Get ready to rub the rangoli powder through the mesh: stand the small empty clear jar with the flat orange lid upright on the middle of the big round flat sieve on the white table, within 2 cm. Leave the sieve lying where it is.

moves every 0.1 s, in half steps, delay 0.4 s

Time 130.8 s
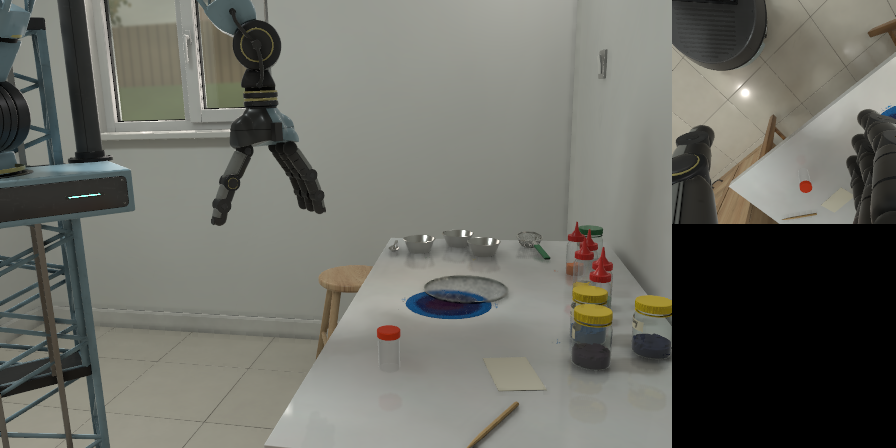C513 R468552517500600500585500552152t500408676i530590678m500590678r470590678e394394511

hold
R511504491t500503500i500497500m500497500r500497500
R525508476t500507500i500493500m500493500r500493500
R545516458502500499500t500510500i500490500m500490500r500490500
R560522444t500510499i500490499m500490499r500490499
R572526437501500497500t500509499i500490499m500490499r500490499
R578530431501500497500t500508500i500490500m500490500r500490500
R577532430502500496500t500507500i500490500m500490500r500490500
R577534430501500495500t500507500i500489500m500489500r500489500
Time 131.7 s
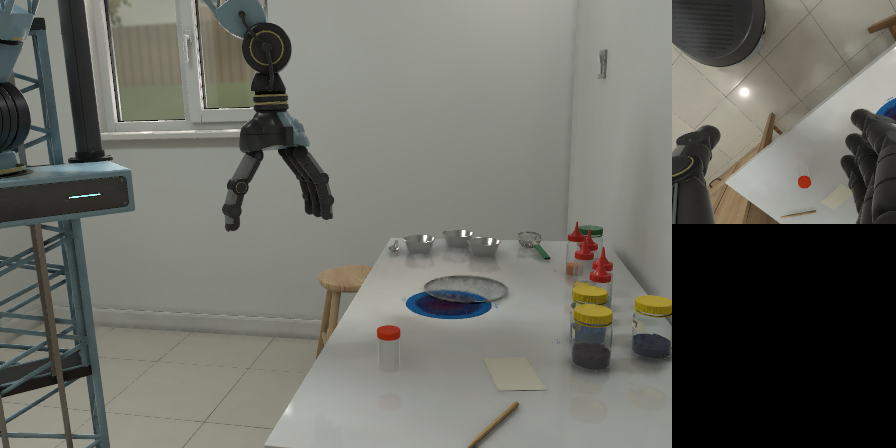C513 R474555511500600501585500552142t500416677i530581679m500581679r470581679e398397509

R578536431t500507500i500488500m500488500r500488500
R575538433500500496500t500507499i500488500m500488500r500488500
R574544432t500508499i500489500m500489500r500489500
R571550435501500495500t500509500i500489500m500489500r500489500
R566556443t500509500i500495500m500495500r500495500
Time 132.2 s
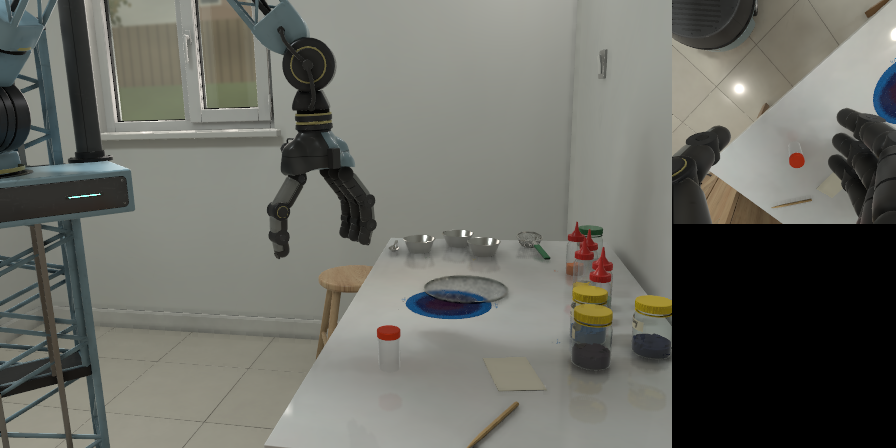C513 R494563494502600502585497552114t500427676i530565678m500565678r470565678e413407498

R555560452t500510500i500495500m500495500r500495500
R537556464t500511500
R521548481t500499500i500499500m500499500r500499500
R509532492t500505500i500495500m500495500r500495500
R503514498501500497500t500501500i500499500m500499500r500499500
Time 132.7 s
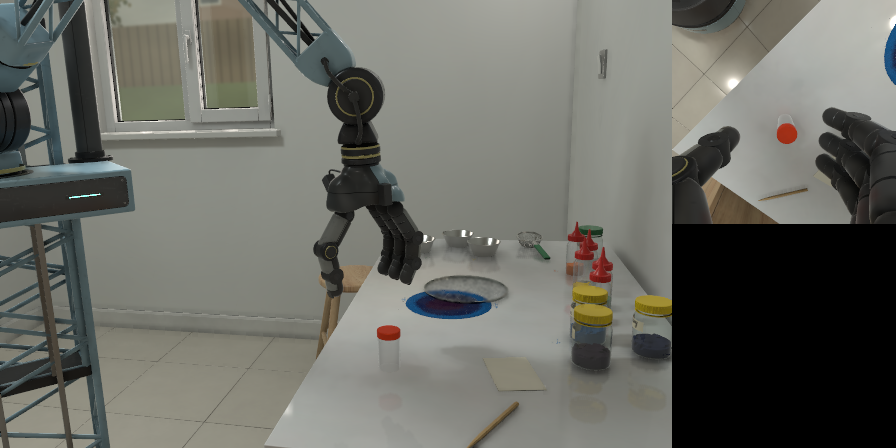C513 R512575477504600503585495552089t500439676i530551678m500551678r470551678e427423486

Rt500505500
Rt500505500
Rt500506500i500498500m500498500r500498500
Rt500501500i500501500m500501500r500501500
R500502500t500503500i500499500m500499500r500499500
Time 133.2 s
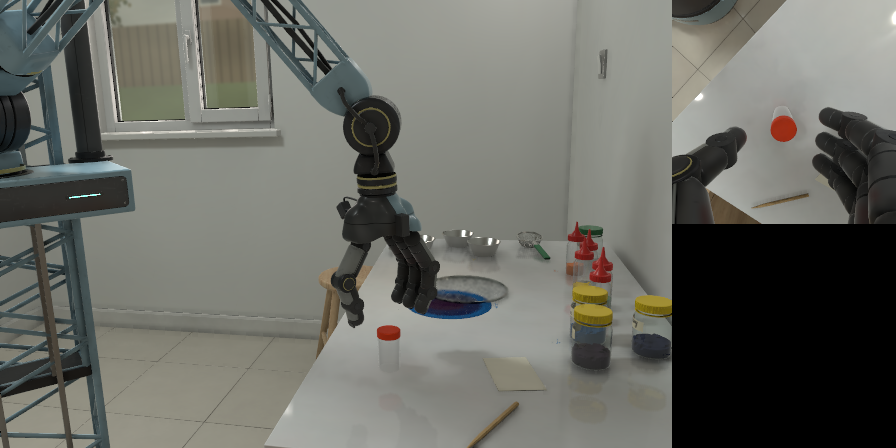C513 R516584473505600503585494552078t500445676i530547678m500547678r470547678e433432482

R502514496t500505500i500496500m500496500r500496500
R505528493i500495500m500495500r500495500
R505542493t500505500i500495500m500495500r500495500
R501550497t500505500i500495500m500495500r500495500
R500550500t500503500i500499500m500499500r500499500
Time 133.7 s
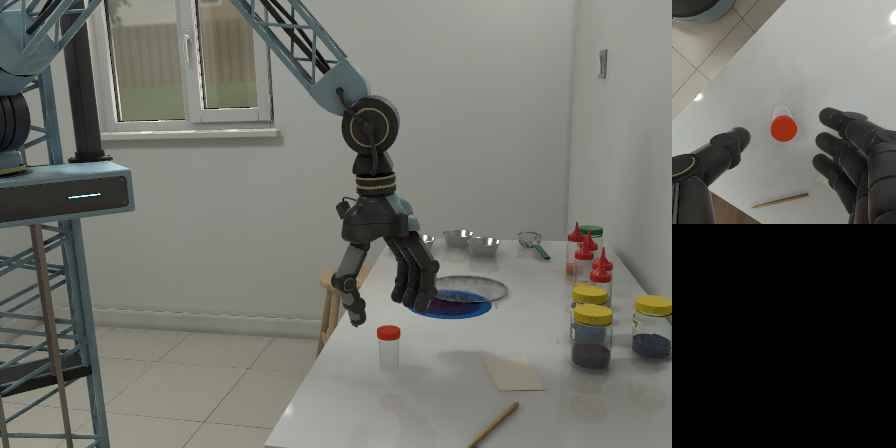C513 R516584473505600503585494552074t500450676i530547678m500547678r470547678e433432482

R501544502t500509498i500496499m500496499r500496499
R500532500t500502500i500499500m500499500r500499500
R498524501t500505499i500497500m500497500r500497500
Rt500498501i500500501m500500501r500500501
hold
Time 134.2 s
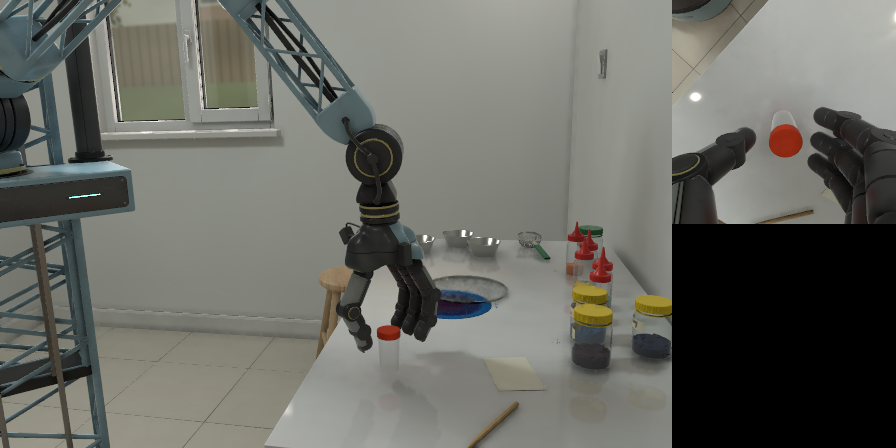C513 R517596472505600503585494552061t500456676i530541678m500541678r470541678e438439480

Ri500501500m500501500r500501500
R499500498t500499500
hold
Rt500501500
R500498500t500504500i500496500m500496500r500496500
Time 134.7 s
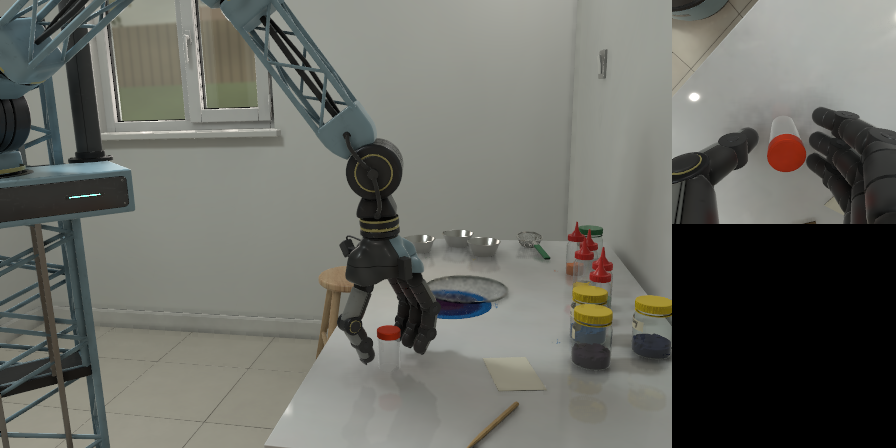C513 R517600473505600503585494552057t500459676i530539678m500539678r470539678e440443480

Rt500508500i500492500m500492500r500492500
Rt500511500i500489500m500489500r500489500
Rt500512500i500489500m500489500r500489500
Rt500512500i500489500m500489500r500489500
Rt500502500i500499500m500499500r500499500
Rt500505498i500497499m500497499r500497499
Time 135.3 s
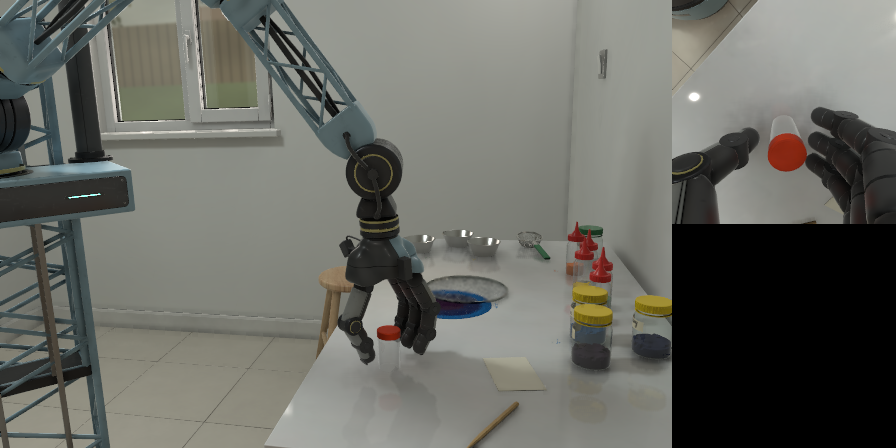C513 R517600472505600503585494552052t500461676i530536678m500536678r470536678e440443480

Rt500508497i500497499m500496499r500497499
Rt500510497i500494499m500494499r500494499
Rm500493499
Rm500491498
Ri500498499m500490497r500498499
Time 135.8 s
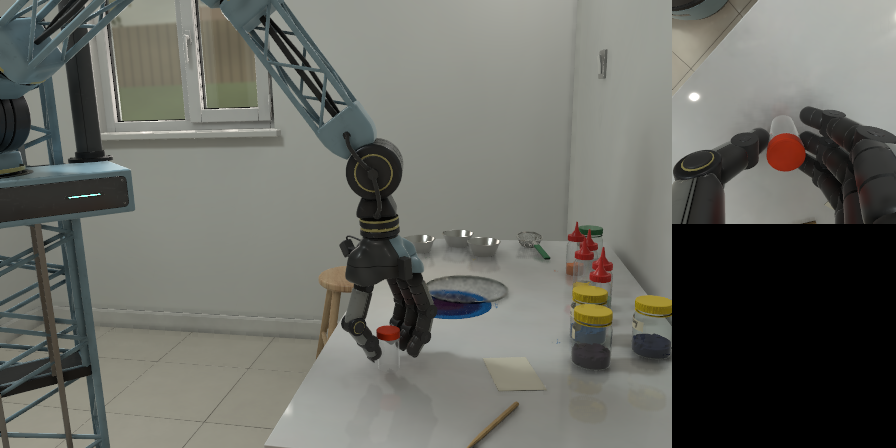C513 R517600472505600503585494552031t500472676i530526678m500527678r470526678e440443480

hold
Ri500499500r500499500
hold
R501488502
R502472503
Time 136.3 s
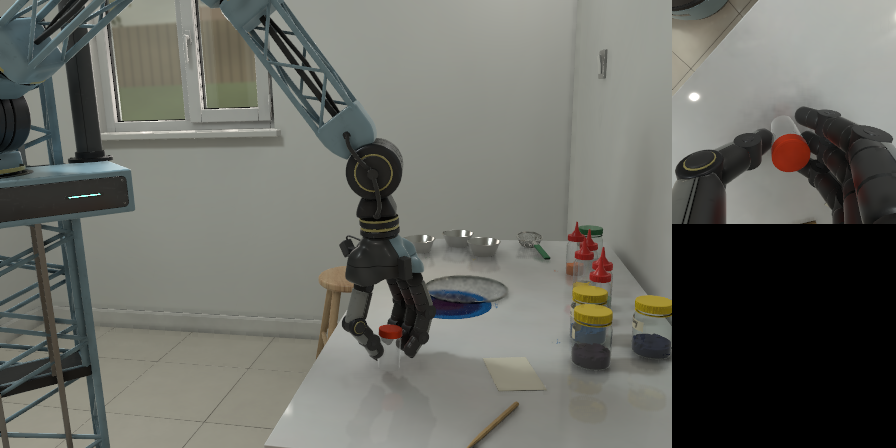C513 R517600472505600503585494552028t500476675i530520677m500527679r470520677e440443480

R507454517e490472522
R516444532
R531446556
R540460576
R546478591
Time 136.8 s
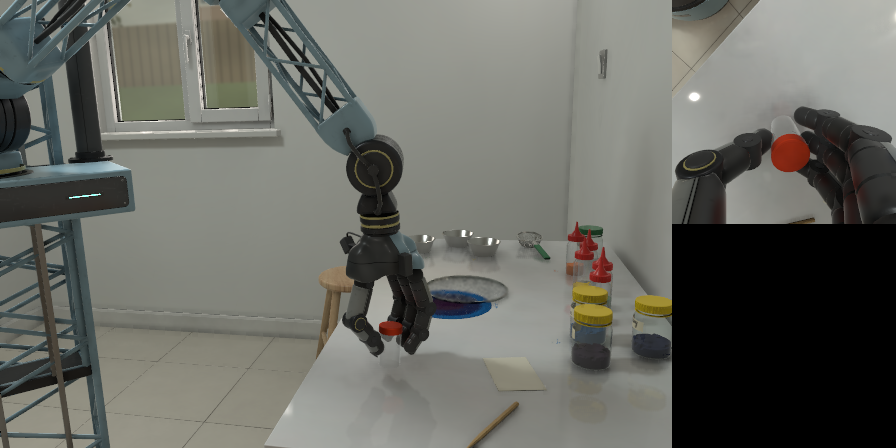C513 R517597473505600503585494552027t500476675i530519677m500527678r470519677e439441480

R552490597
R552496597
R552500597
R550500598
R552500597
